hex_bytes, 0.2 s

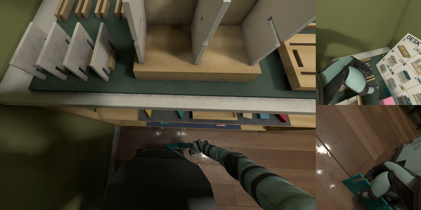R 249 929 -92, -10 93 35, 1 36 -93, 31, tips 13 18 104, 18 61 105, 4 61 105. L -42 -47 287, 28 72 63, 94 -34 -3, 31, tips 13 -18 104, 18 -61 106, 3 -61 106. Base. Camera 1016, -2 96 28, 100 2 0

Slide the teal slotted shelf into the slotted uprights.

7ED8038128008008009D48008008008008008008008008008008008008008008009D0800800800800800800800800800800800800
